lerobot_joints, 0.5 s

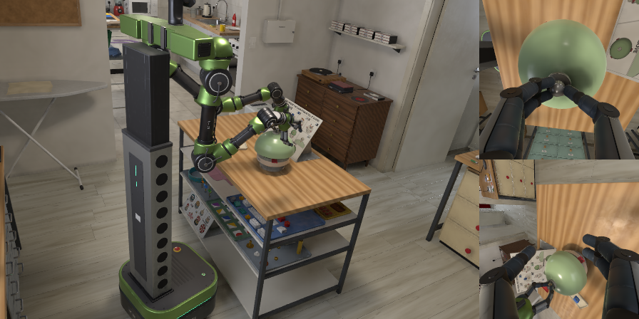R joints 27 -11 142 25 -55 155, 499 -361 328, 61 -12 -78, -79 0 -62, 72, tips 0 -45 146, 12 44 147, -12 44 147. L joints -31 42 68 -9 -76 -165, 659 -114 242, -7 2 -100, 96 -27 -8, 13, tips 0 15 143, 12 -15 145, -12 -16 146. Torso joints 718. Base. Camera -928 -1407 1093, 63 62 -47, 73 -68 9
{"right_j1.pos": 26.5, "right_j2.pos": -11.1, "right_j3.pos": 141.7, "right_j4.pos": 25.4, "right_j5.pos": -55.5, "right_j6.pos": 154.8, "right_grip.pos": 57, "right_thumb_x.pos": 0.0, "right_thumb_y.pos": -45.3, "right_thumb_z.pos": 145.5, "right_index_x.pos": 11.5, "right_index_y.pos": 43.9, "right_index_z.pos": 146.8, "right_middle_x.pos": -11.5, "right_middle_y.pos": 43.8, "right_middle_z.pos": 146.8, "left_j1.pos": -31.4, "left_j2.pos": 42.3, "left_j3.pos": 68.1, "left_j4.pos": -9.3, "left_j5.pos": -75.9, "left_j6.pos": -165.0, "left_grip.pos": 10, "left_thumb_x.pos": 0.0, "left_thumb_y.pos": 14.8, "left_thumb_z.pos": 143.3, "left_index_x.pos": 11.5, "left_index_y.pos": -14.8, "left_index_z.pos": 145.4, "left_middle_x.pos": -11.5, "left_middle_y.pos": -15.6, "left_middle_z.pos": 145.6, "t1.pos": 718.1, "forward.pos": 0.0, "left.pos": 0.0, "turn_left.pos": 0.0}

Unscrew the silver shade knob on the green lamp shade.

{"right_j1.pos": 26.6, "right_j2.pos": -11.2, "right_j3.pos": 141.8, "right_j4.pos": 25.5, "right_j5.pos": -55.5, "right_j6.pos": 154.8, "right_grip.pos": 57, "right_thumb_x.pos": 0.0, "right_thumb_y.pos": -45.6, "right_thumb_z.pos": 145.5, "right_index_x.pos": 11.5, "right_index_y.pos": 43.9, "right_index_z.pos": 147.0, "right_middle_x.pos": -11.5, "right_middle_y.pos": 43.9, "right_middle_z.pos": 147.0, "left_j1.pos": -34.6, "left_j2.pos": 48.8, "left_j3.pos": 56.1, "left_j4.pos": -34.3, "left_j5.pos": -92.9, "left_j6.pos": -111.6, "left_grip.pos": 0, "left_thumb_x.pos": 0.0, "left_thumb_y.pos": -13.0, "left_thumb_z.pos": 127.6, "left_index_x.pos": 11.5, "left_index_y.pos": 8.2, "left_index_z.pos": 135.1, "left_middle_x.pos": -11.5, "left_middle_y.pos": 9.6, "left_middle_z.pos": 134.1, "t1.pos": 718.2, "forward.pos": 0.0, "left.pos": 0.0, "turn_left.pos": 0.0}
